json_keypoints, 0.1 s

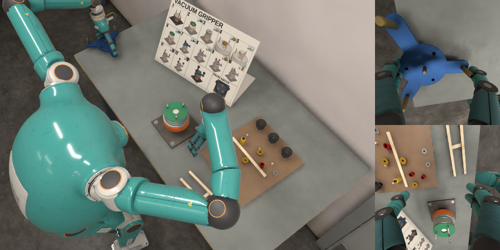R 416 -202 176, 0 0 -100, -100 0 0, 112, tips 0 -65 145, 12 64 147, -12 64 146. L 330 527 31, 1 -17 -99, 7 -98 17, 126, tips 0 72 146, 12 -76 145, -12 -76 145. Base. Camera 63 -672 1284, 25 44 -86, 87 -50 0
{"right": {"points": [415.6, -201.7, 296.4, 481.8, -201.6, 176.5, 349.8, -202.2, 176.3], "thumb": [0.0, -65.2, 145.0], "index": [11.5, 63.7, 146.6], "middle": [-11.5, 64.0, 146.4]}, "left": {"points": [328.4, 547.6, 149.6, 335.2, 455.6, 43.7, 324.7, 599.2, 19.0], "thumb": [0.0, 71.7, 145.7], "index": [11.5, -75.8, 145.4], "middle": [-11.5, -75.8, 145.3]}, "base": [0.0, 0.0, 0.000]}

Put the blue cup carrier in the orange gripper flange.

{"right": {"points": [415.4, -201.9, 296.5, 481.7, -201.7, 176.6, 349.7, -202.3, 176.3], "thumb": [0.0, -65.1, 145.0], "index": [11.5, 63.6, 146.7], "middle": [-11.5, 63.8, 146.3]}, "left": {"points": [328.3, 540.2, 155.3, 334.6, 453.3, 48.4, 324.8, 587.0, 25.6], "thumb": [0.0, 51.3, 151.4], "index": [11.5, -54.5, 151.3], "middle": [-11.5, -56.6, 151.2]}, "base": [0.0, 0.1, 0.000]}
